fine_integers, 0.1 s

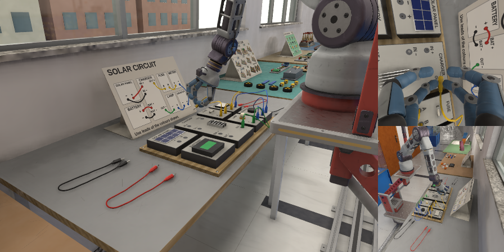R 692 -149 120, 33 28 -90, 94 -13 31, 22, tips 18 -20 130, 18 18 128, -18 10 144, -18 -13 145. Base. Camera 128 772 451, 51 -78 -37, -84 -54 -1
69152,-14918,12000,22457,20570,7010,2207,1842,-1978,13050,1842,1829,12809,-1842,1010,14387,-1842,-1307,14537,0,0,0

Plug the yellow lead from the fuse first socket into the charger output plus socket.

69108,-15052,11655,21998,20158,4905,2213,1842,-2046,13025,1842,1738,12787,-1842,303,14084,-1942,-514,14237,0,4,0
